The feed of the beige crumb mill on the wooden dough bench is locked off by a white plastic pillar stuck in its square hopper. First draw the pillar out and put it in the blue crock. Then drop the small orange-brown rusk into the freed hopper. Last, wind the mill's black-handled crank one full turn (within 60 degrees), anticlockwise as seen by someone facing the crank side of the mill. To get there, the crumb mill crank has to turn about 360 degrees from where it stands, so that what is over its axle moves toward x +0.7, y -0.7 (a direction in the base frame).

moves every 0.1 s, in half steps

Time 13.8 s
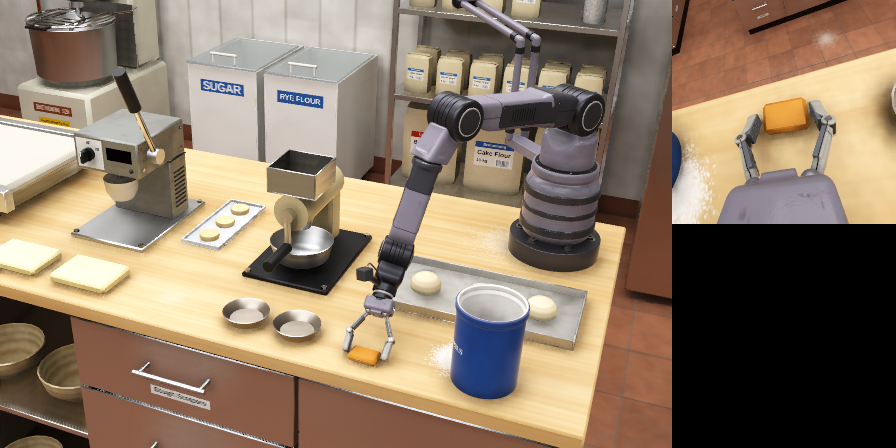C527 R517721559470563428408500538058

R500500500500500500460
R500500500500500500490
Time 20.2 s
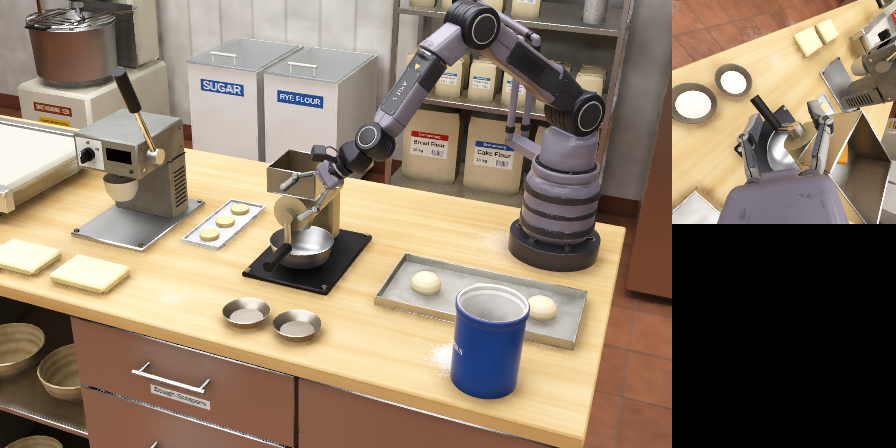C527 R483670611424564505450437559059

R501562482536496513496
R500566485536498513500
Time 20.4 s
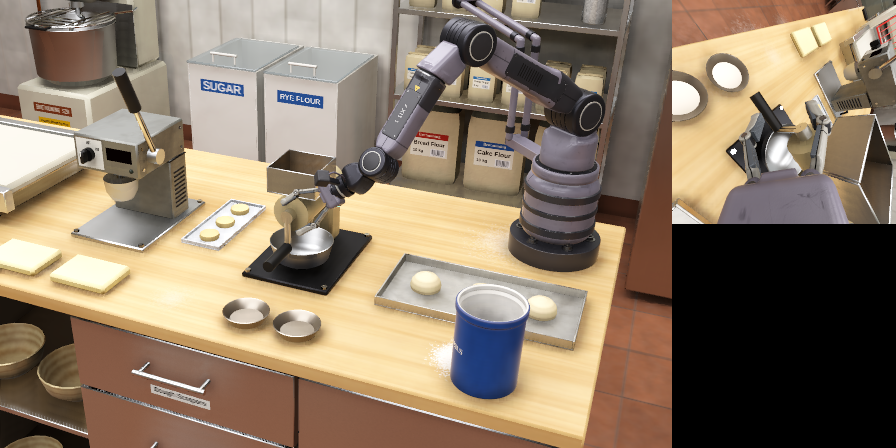C527 R483678608420558514454424546052

R500566489534498514500
R501568491534498514500
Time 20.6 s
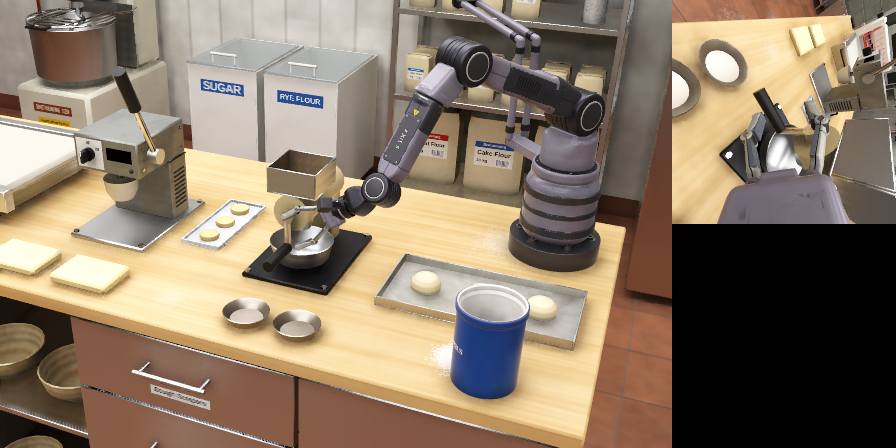C527 R483686607417551521458417535052

R501568493534498514500
R502558495528500514500
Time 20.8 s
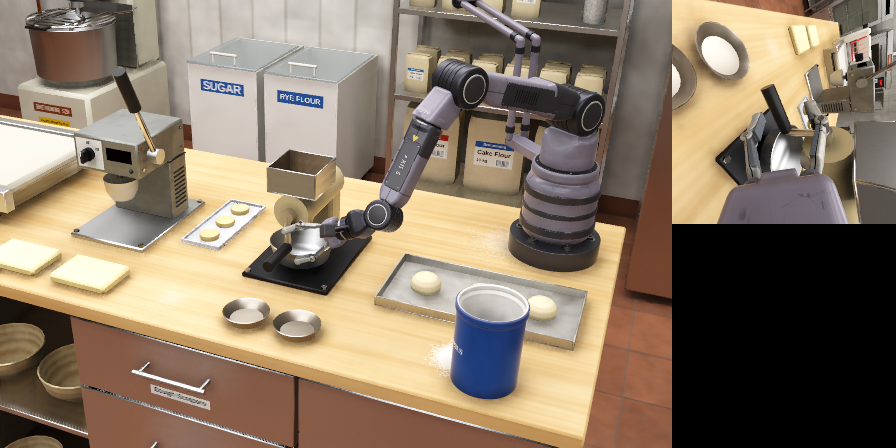C527 R483693606414543527462410523052

R502546495523500512500
R501528497514500507500
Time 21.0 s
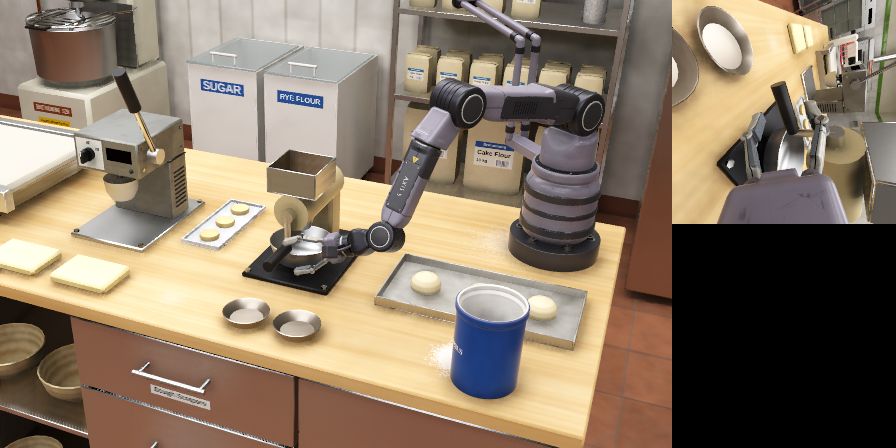C527 R483698606413538530466408517052

R500512500
hold
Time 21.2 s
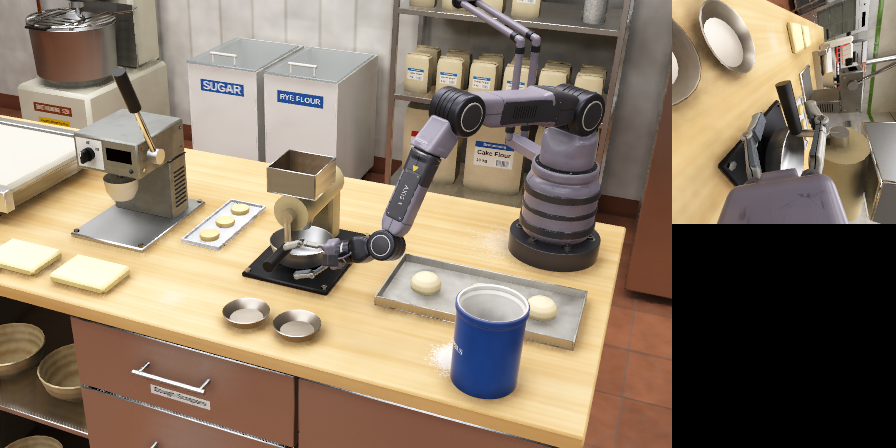C527 R483700606412535532468406513052

R500502500500500500500
hold
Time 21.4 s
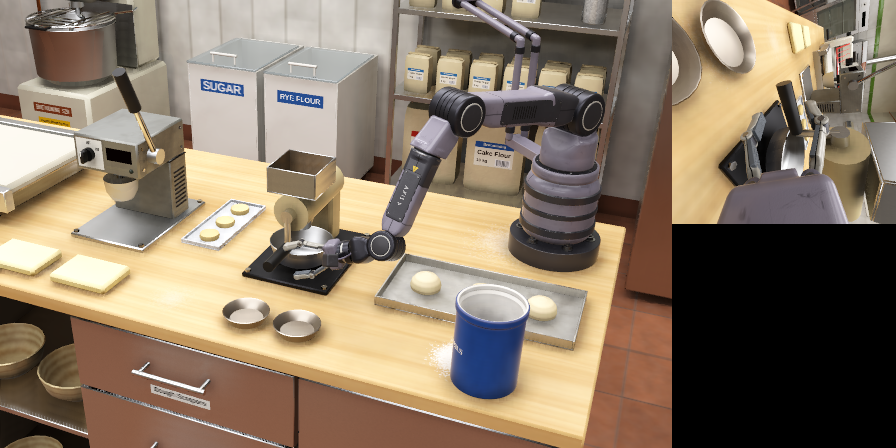C527 R483700606412535532468406513052

hold
R477506508500500500495
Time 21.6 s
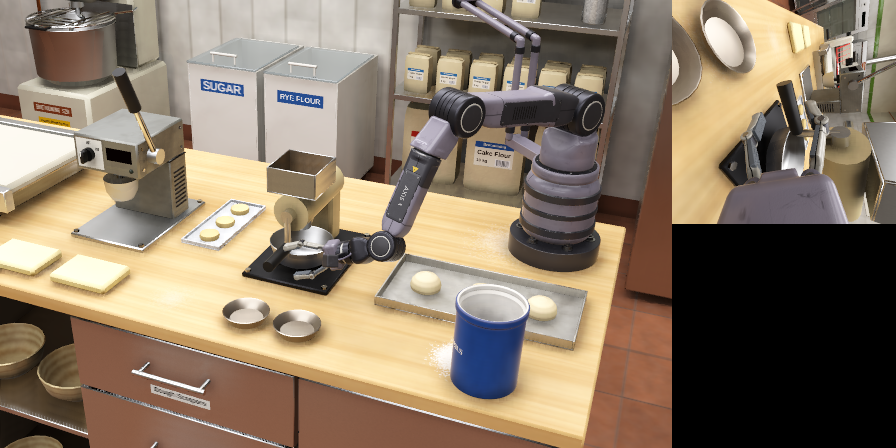C527 R483700606412535532468406513052

R452514516500500500488
R440520523
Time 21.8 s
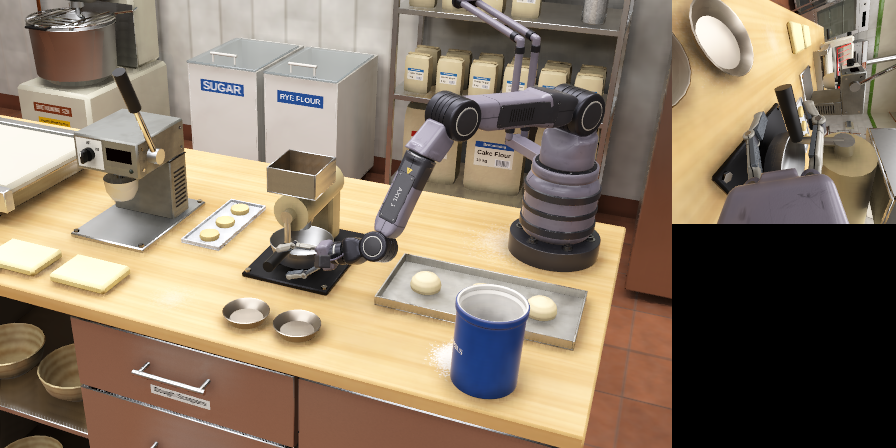C527 R478702607412535532468406513044

R437522525
R446518521
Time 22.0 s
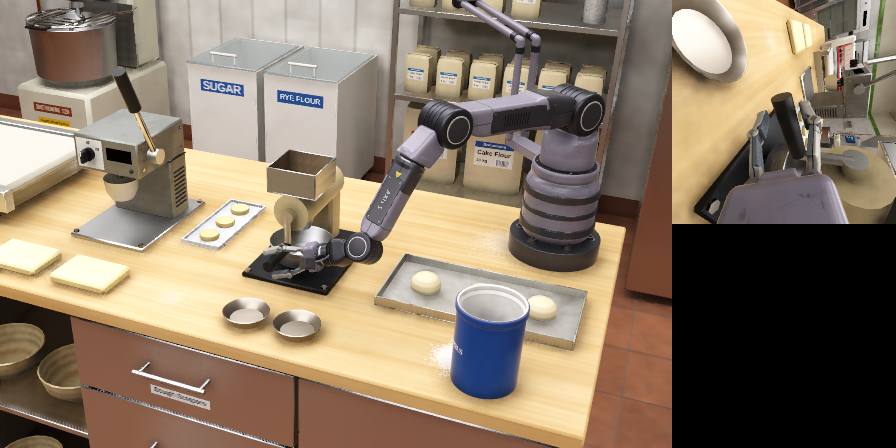C527 R471704610412535532468406513040

R461514515
R479508507
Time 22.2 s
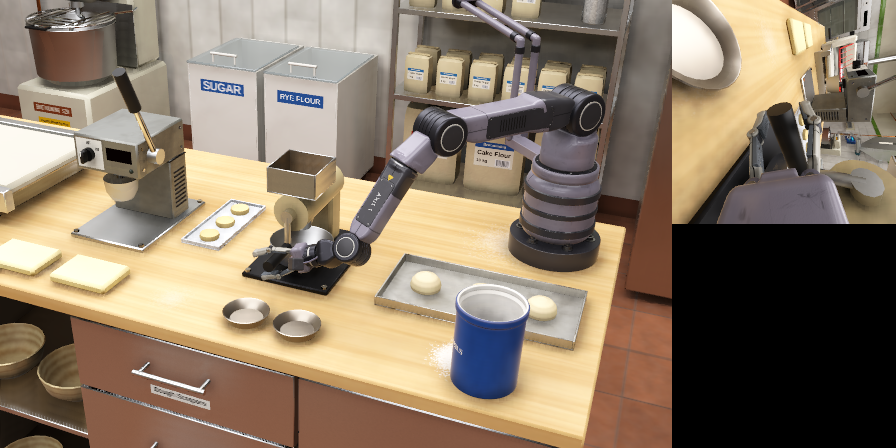C527 R466706612412535532468406513040

R493502503
hold
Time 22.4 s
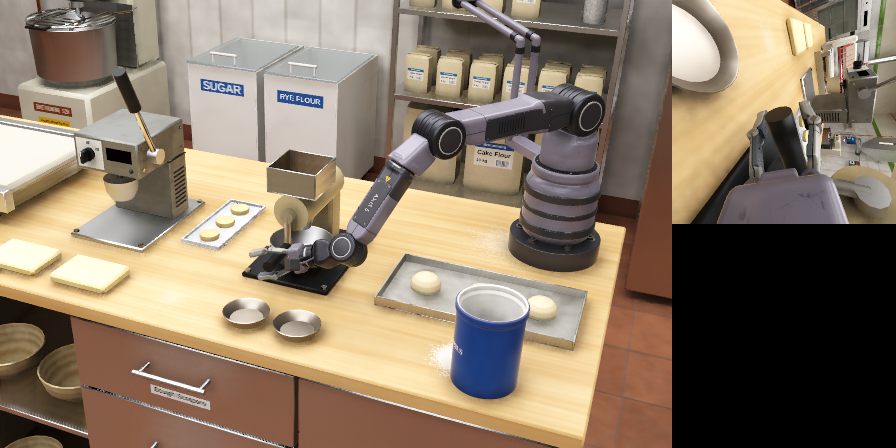C527 R465706612412535532468406513040

R500500500500500500474
hold
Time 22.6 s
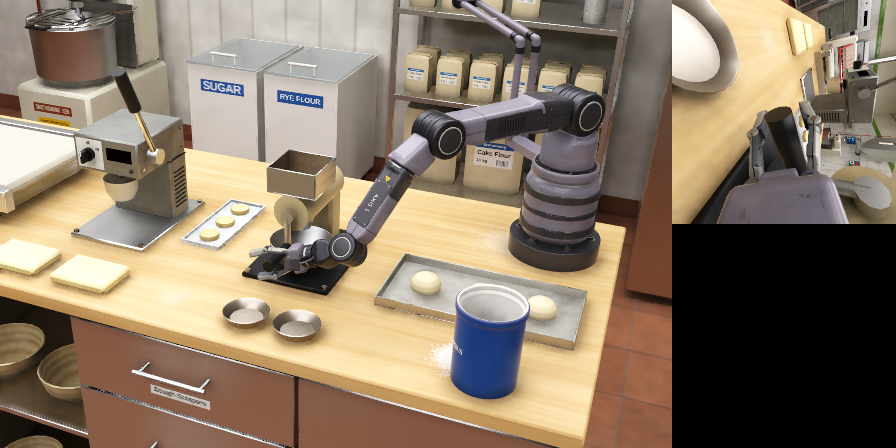C527 R465706612412535532468406513040

hold
hold
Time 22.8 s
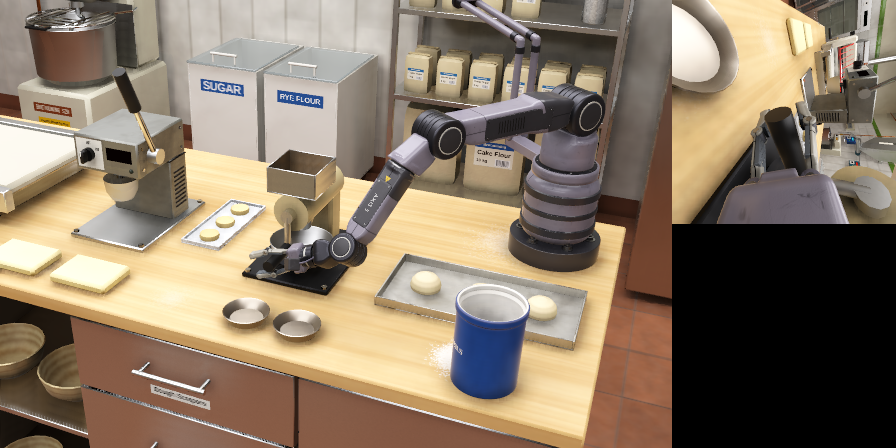C527 R465706612412535532468406513028

hold
hold
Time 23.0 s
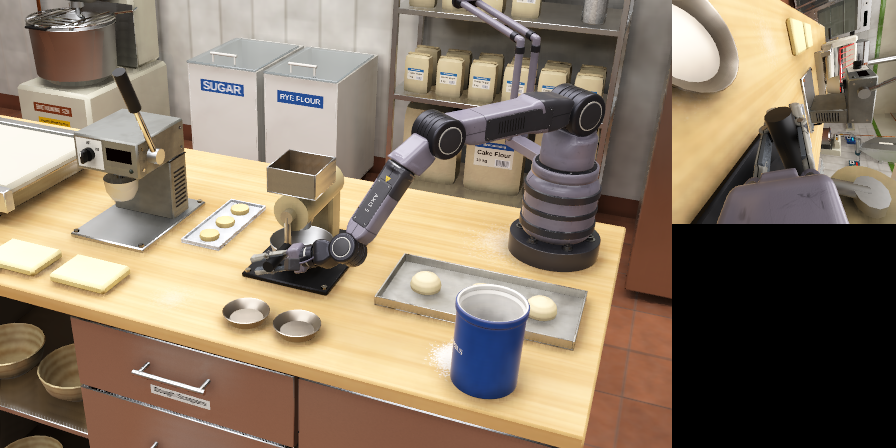C527 R465706612412535532468406513014

hold
hold
R513502495498500496500
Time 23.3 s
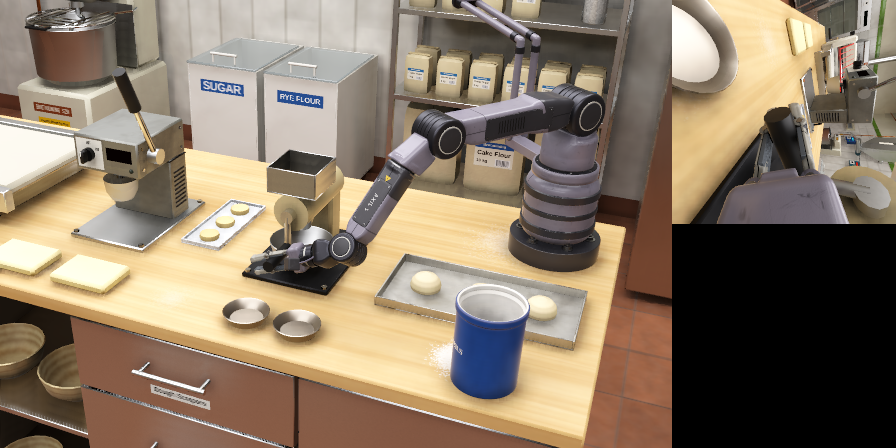C527 R465706612412535532468406513014

R527500491496500491500
R541494485496502486500
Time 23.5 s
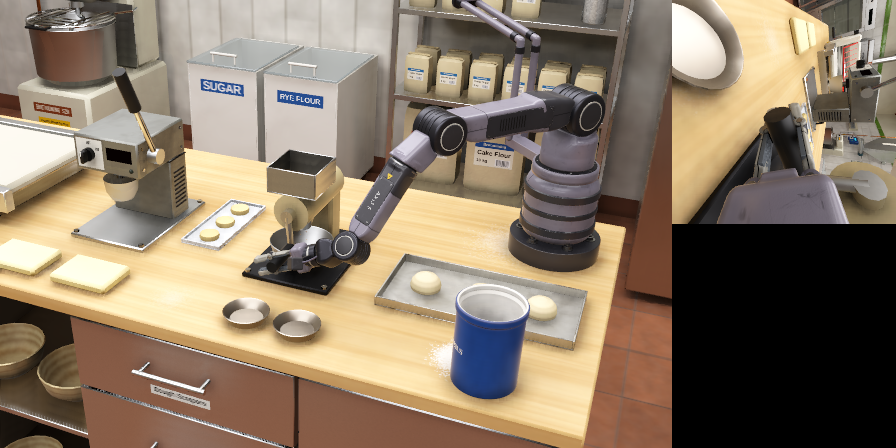C527 R468706611413538531464408515014

R549486482496504484500
R548474480495502483500
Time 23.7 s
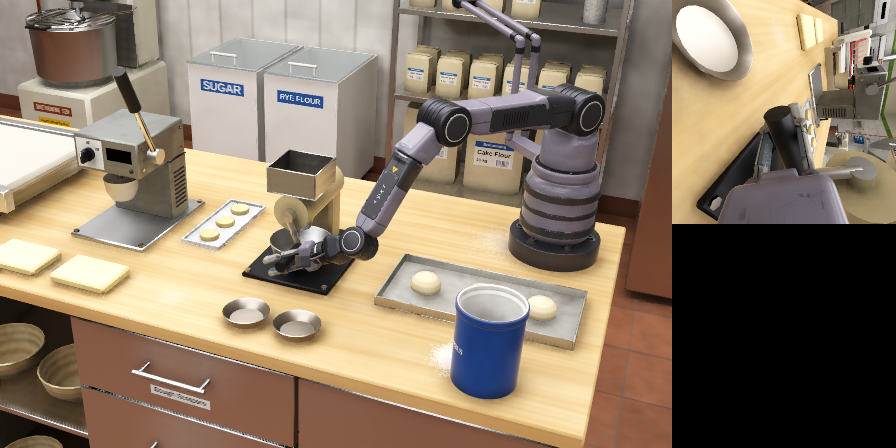C527 R473705609416544532459410517014

R542464482495502483500
R537456484496502484500
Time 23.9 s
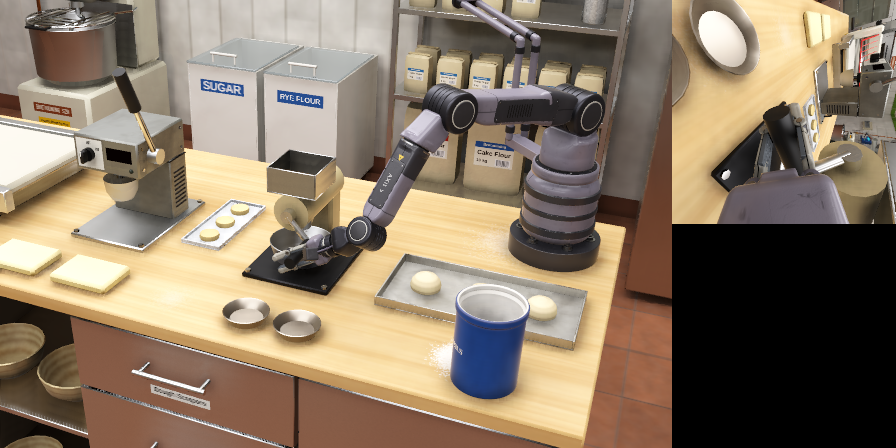C527 R478701607420550531453414519014

R528450488495502487500
R517444493496502491500
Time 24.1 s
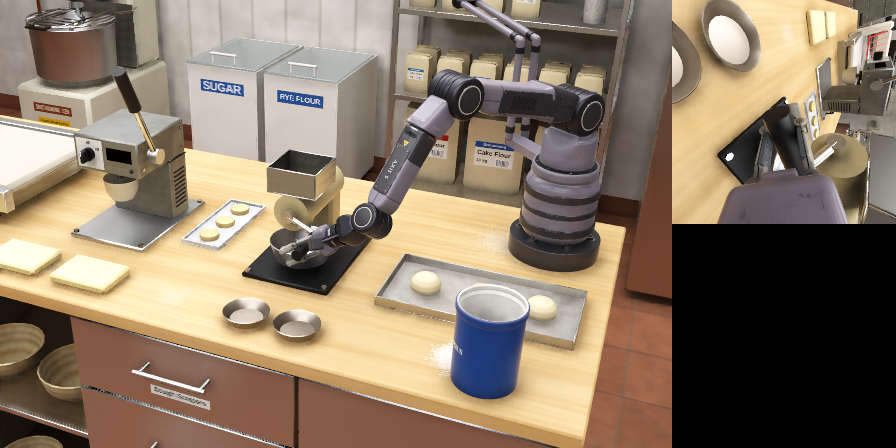C527 R481696606422555531449417521014

R507442497499502492500
R496440502
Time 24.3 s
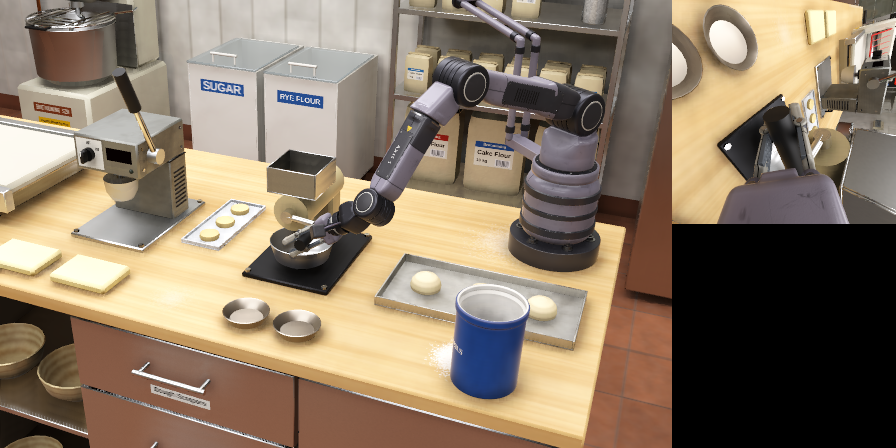C527 R482691606424557531447418521015

R483442507499500498500
R468450511500500500500
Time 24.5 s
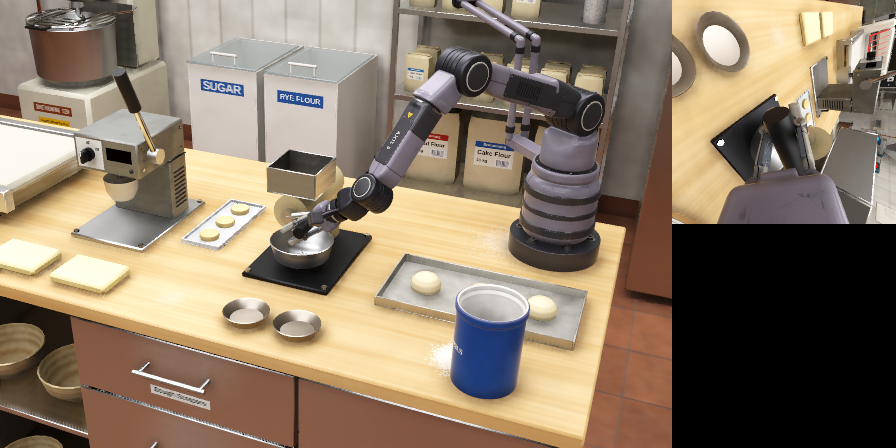C527 R482685606425558531446419522014

R453458518500500504500
R441468525501500508500
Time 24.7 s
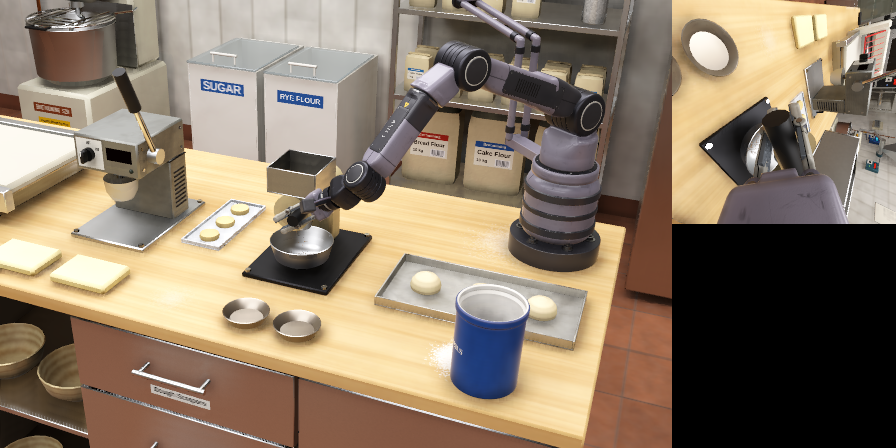C527 R478679607424558531446418522014

R436476527505498511500
R429486528506498515500
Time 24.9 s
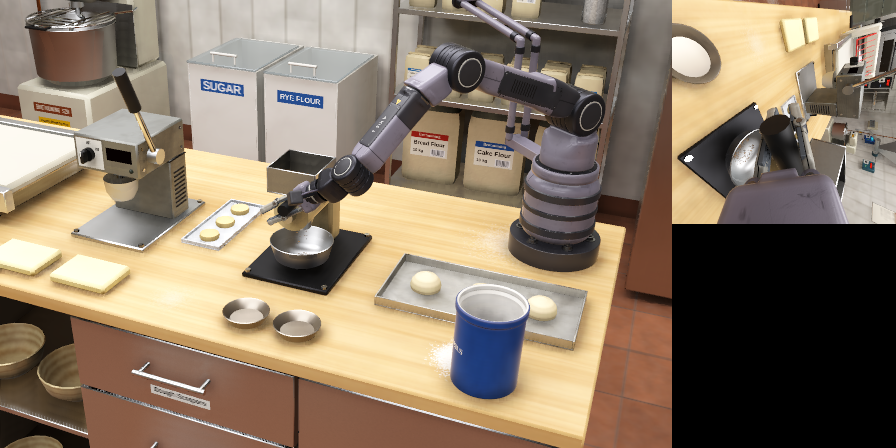C527 R470675611422554531450416520014

R427494529504498516500
R433500526505496517500
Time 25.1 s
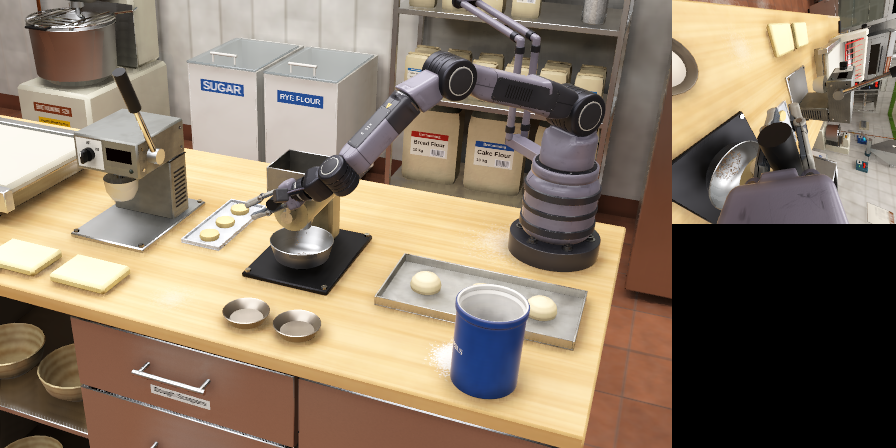C527 R462675614419548532455413518014

R440504523505496517500
R444512522505498517500
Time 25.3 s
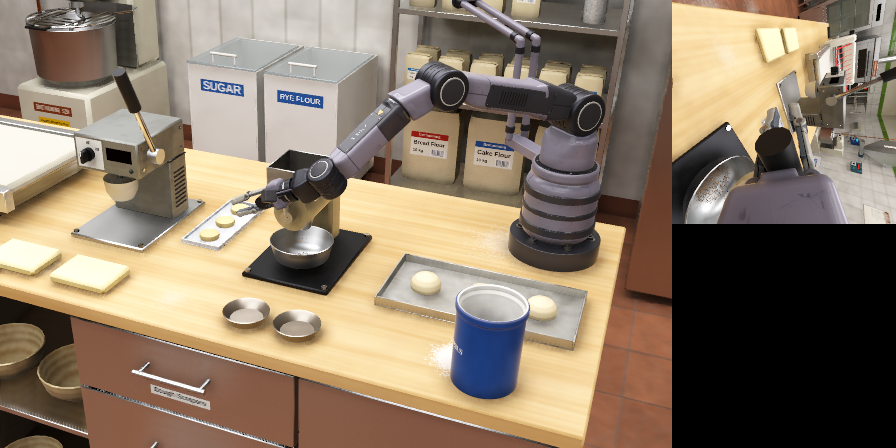C527 R455675616415542532461409516014

R450522519506498519500
R457532516505496517500
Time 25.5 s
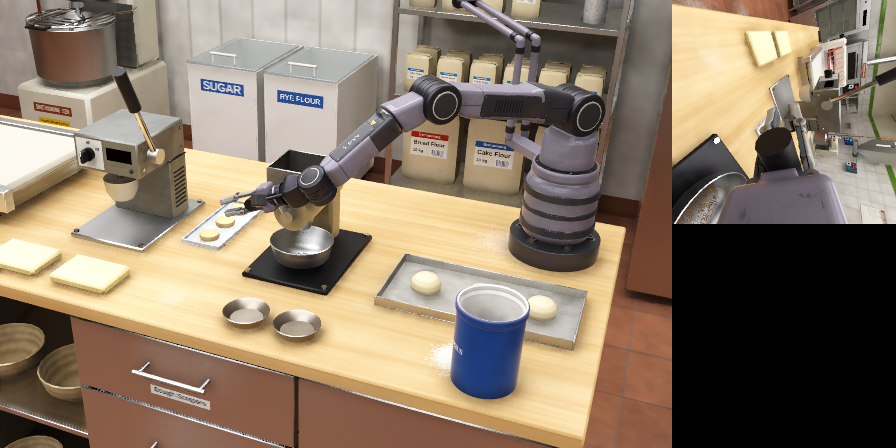C527 R449677619412535532467406513014

R465542515504496516500
R474548511504498514500
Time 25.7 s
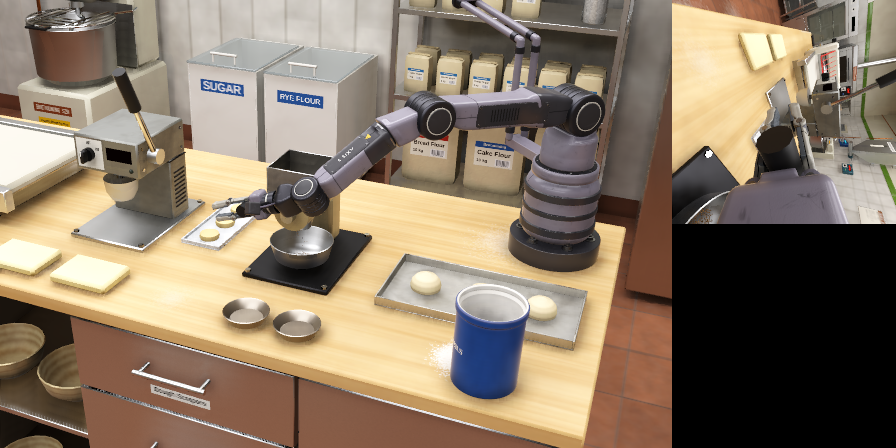C527 R445681620410530532472405511014

R483554507505498511500
R497558499504498509500
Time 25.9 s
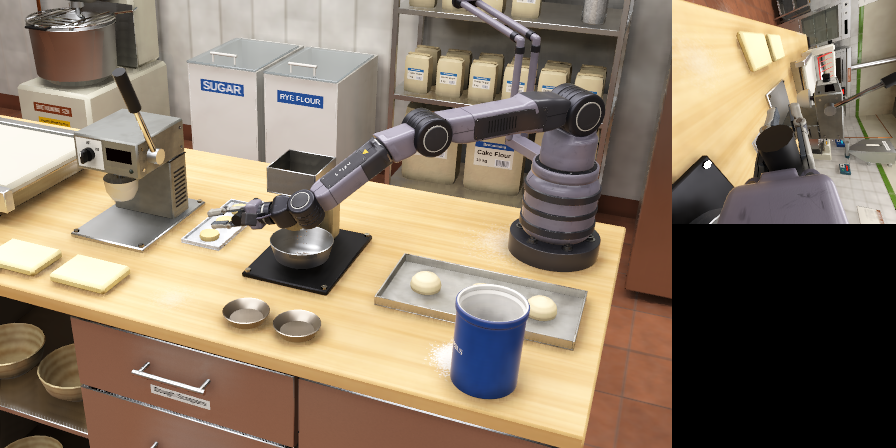C527 R443686621409526532476403510014

R512560493503498507500
R529556486502498504500
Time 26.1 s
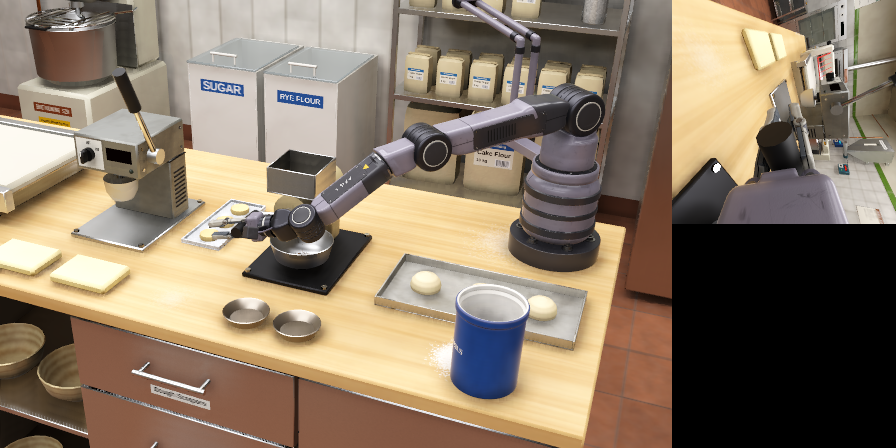C527 R444693621408523531478403509014

R537550484500500500500
R548544480498500496500
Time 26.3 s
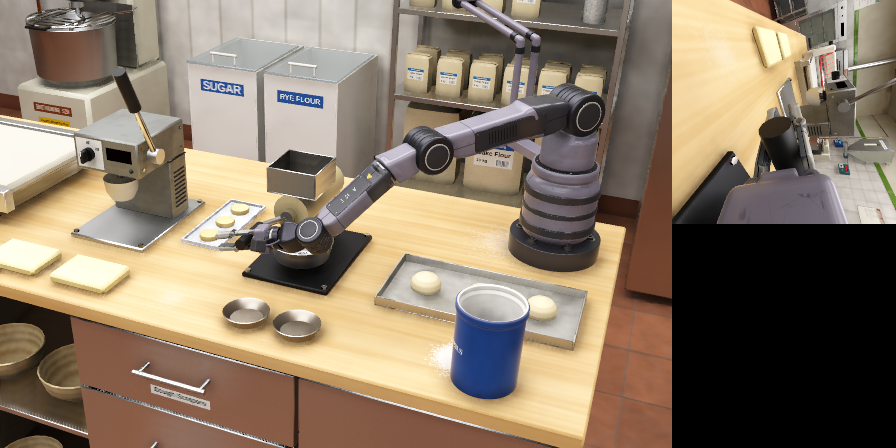C527 R448698619408523531478403509014

R553540477497502493500
R558530478496502491500
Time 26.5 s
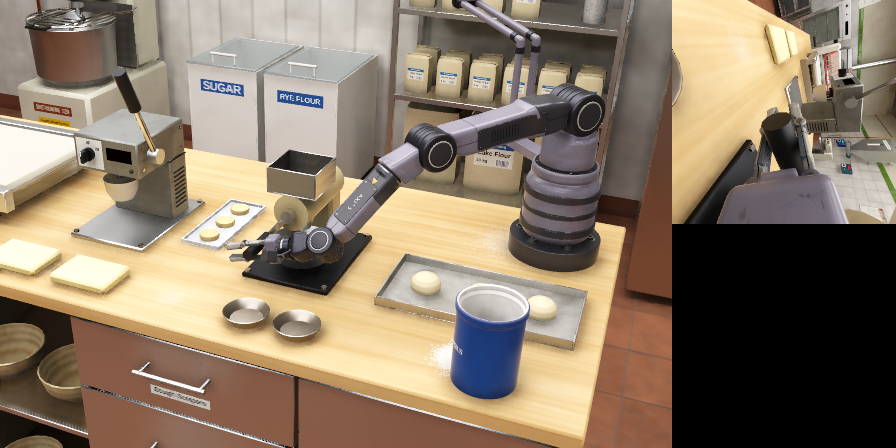C527 R452702617408525531476403509014

R562522476495502489500
R550512481497502488500
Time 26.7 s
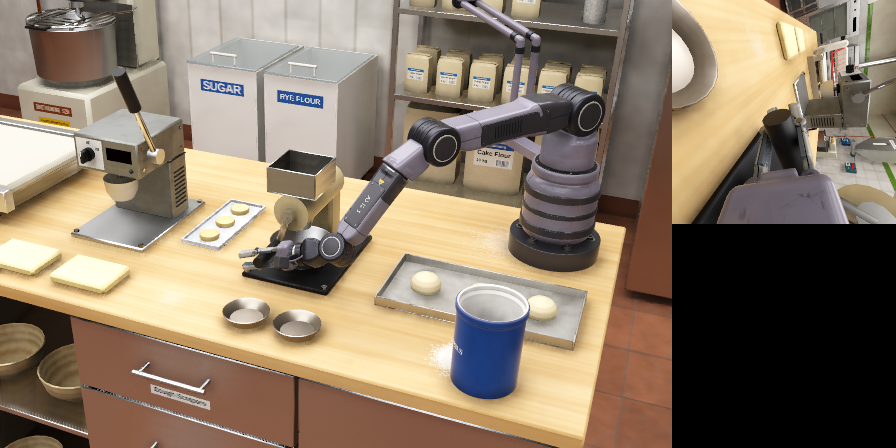C527 R461705614410531531472405512014

R535504485498502490500
R518500492
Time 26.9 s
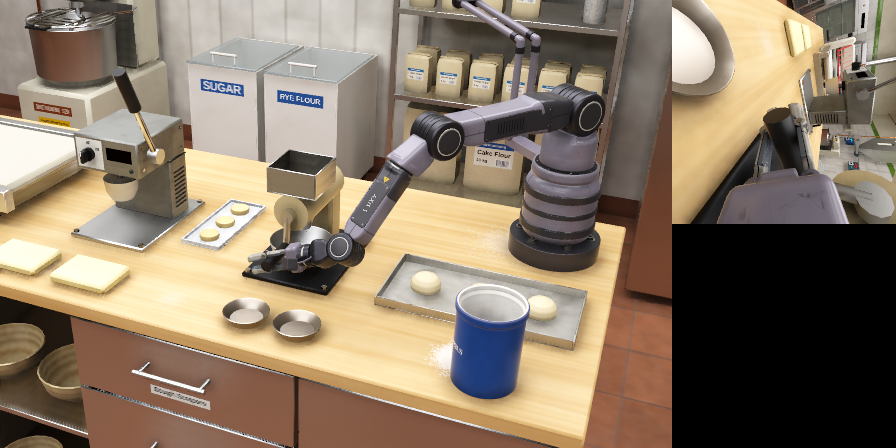C527 R465706613412534532468406513014

R506500498499500498500
hold
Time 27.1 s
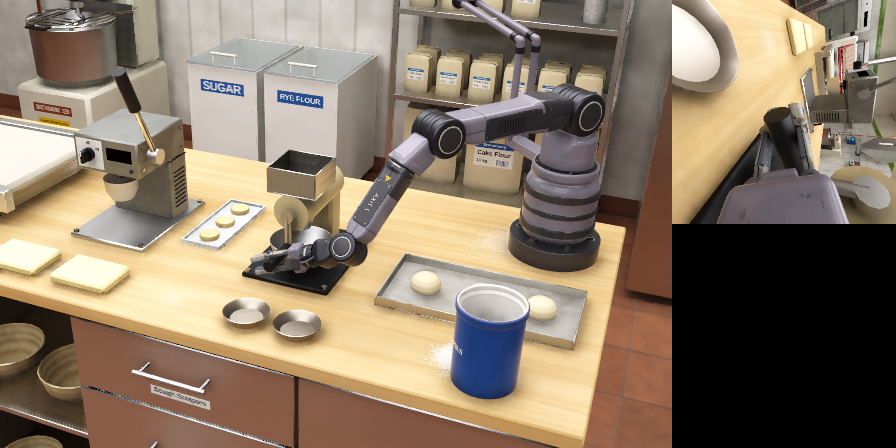C527 R465706612412535532467406513014

hold
hold
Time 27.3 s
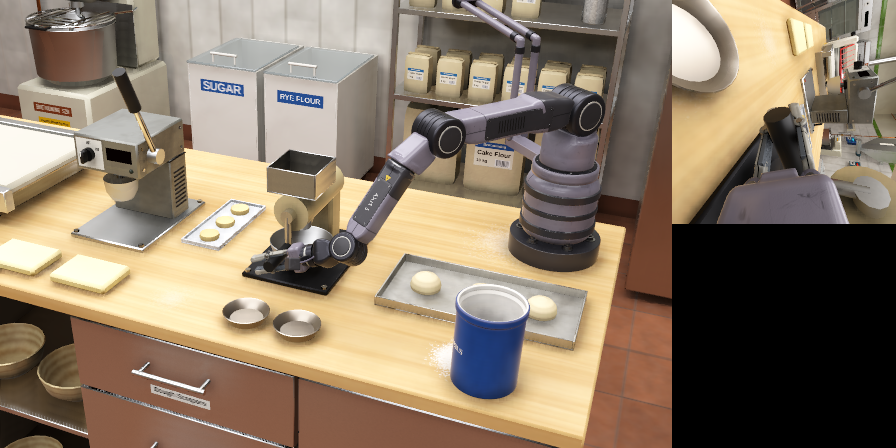C527 R465706612412535532467406513014

hold
R500500500500500500526
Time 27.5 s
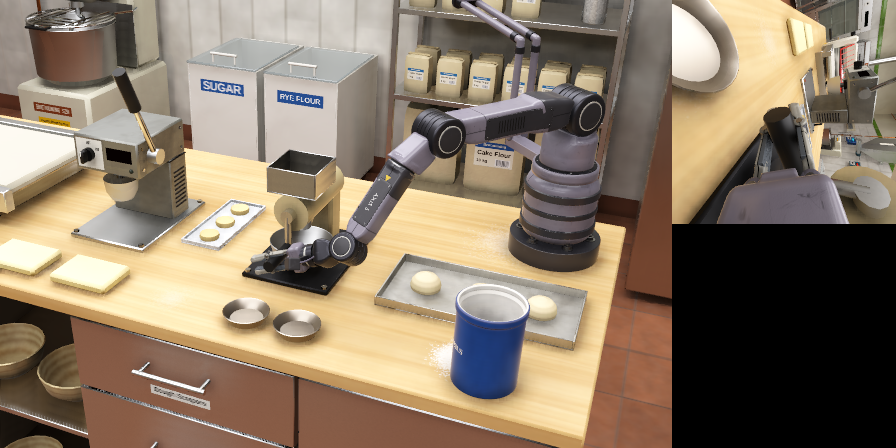C527 R465706612412535532467406513014

hold
hold
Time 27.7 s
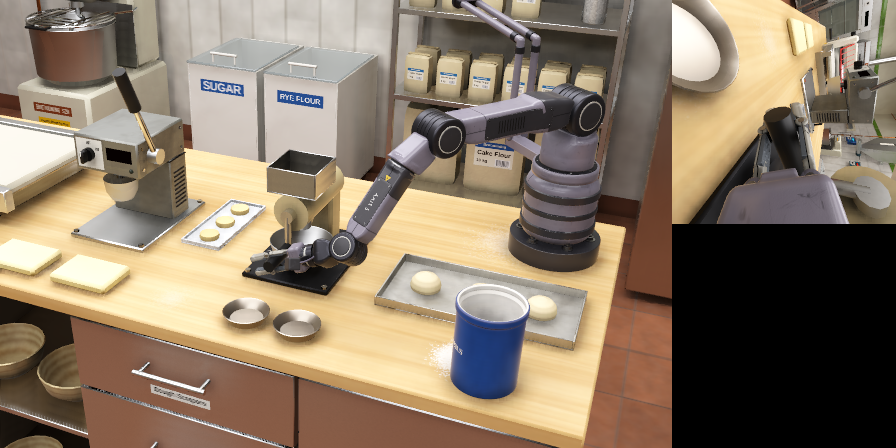C527 R465706612412535532467406513021

hold
hold
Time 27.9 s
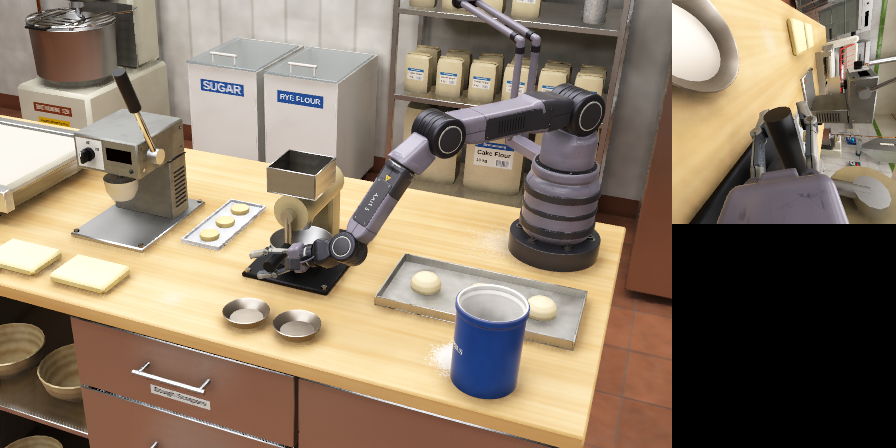C527 R465706612412535532467406513034

hold
R507498497
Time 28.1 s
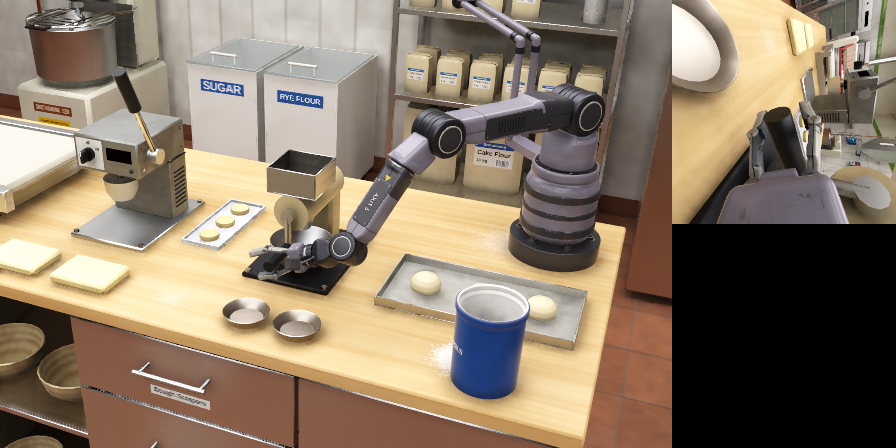C527 R465706612412535532467406513040

R521492493
R539482485
